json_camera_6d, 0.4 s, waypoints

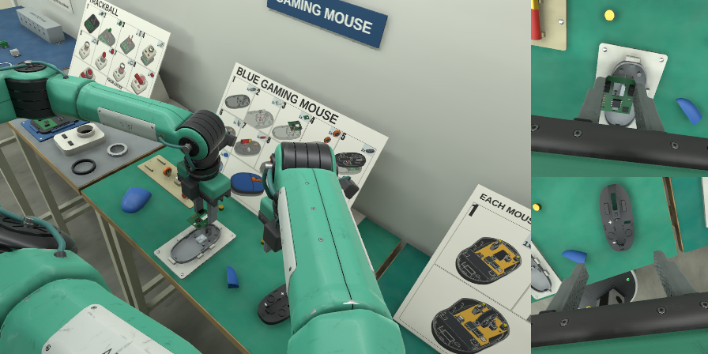R 34 144 630, -7 74 67, 60 57 -56, 78. L -131 76 818, -7 73 68, 75 49 -45, 33. Camera 1478, 7 -74 -67
{"right": {"position": [0.034, 0.144, 0.630], "rotation": [0.794, -0.367, 0.485, 0.604, 0.569, -0.559], "gripper": 0.078}, "left": {"position": [-0.131, 0.076, 0.818], "rotation": [0.659, -0.475, 0.583, 0.749, 0.486, -0.451], "gripper": 0.033}}

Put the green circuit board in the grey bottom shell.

{"right": {"position": [0.035, 0.144, 0.630], "rotation": [0.797, -0.358, 0.486, 0.599, 0.573, -0.560], "gripper": 0.078}, "left": {"position": [-0.126, 0.086, 0.815], "rotation": [0.660, -0.477, 0.581, 0.749, 0.485, -0.452], "gripper": 0.030}}
